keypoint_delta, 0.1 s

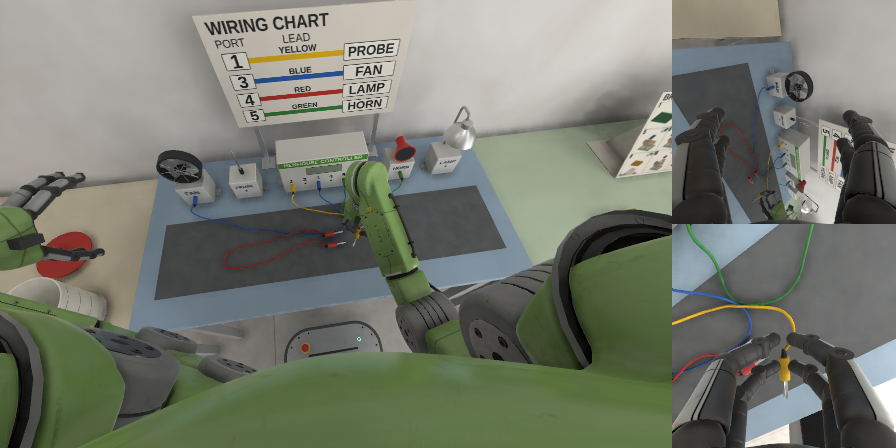R 73 698 348, 3 100 6, 93 0 -36, 6, tips 18 -11 147, 18 11 147, -18 12 147, -18 -12 147. L -487 427 232, 1 71 71, 4 -71 71, 126, tips 18 74 147, 18 -74 147, -18 -74 147, -18 74 147. Base. Head -9 63. Camera 775, 0 89 45, 100 0 0

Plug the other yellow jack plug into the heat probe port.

R499500500496501501505501498t500501500i500500500m500491497r500509497 L500500500
